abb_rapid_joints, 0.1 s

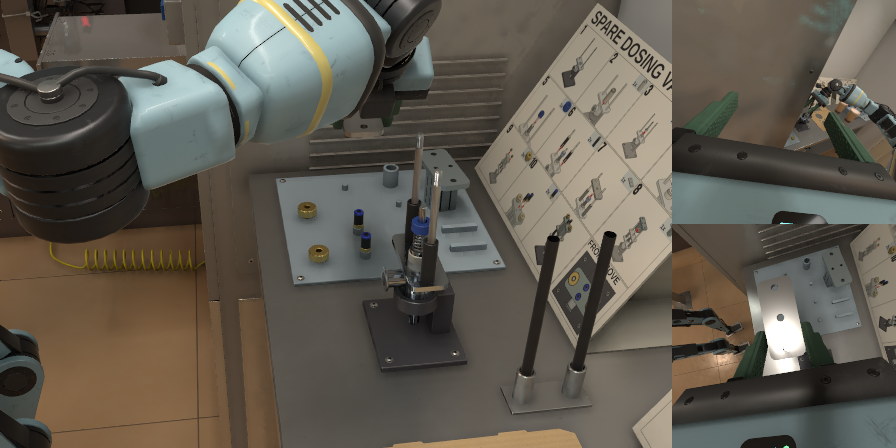R joints 100 63 -75 90 -66 75 -52, 534 -311 234, 14 56 -81, 97 -24 0, 44. L joints 64 117 -4 142 -40 17 1, 332 211 547, 70 -70 -14, -70 -71 7, 110. Torso joints 467. Base. Camera 210 -1063 646, 30 77 -56, 93 -35 2
T_ROB_R: MoveAbsJ [100.5,63.0,-74.8,89.8,-66.4,74.9,-51.9], vmax, fine, tool0;
T_ROB_R: g_MoveTo 43.7;
T_ROB_L: MoveAbsJ [64.5,116.8,-4.4,142.3,-40.1,17.1,0.9], vmax, fine, tool0;
T_ROB_L: g_MoveTo 110.0;
Set_torso [467.0];
Set_base [0.0,0.0,0.0];

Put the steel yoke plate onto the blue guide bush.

T_ROB_R: MoveAbsJ [101.8,67.2,-73.2,88.4,-64.6,80.7,-55.8], vmax, fine, tool0;
T_ROB_R: g_MoveTo 33.8;
T_ROB_L: MoveAbsJ [64.3,116.8,-4.5,142.4,-40.2,17.0,0.8], vmax, fine, tool0;
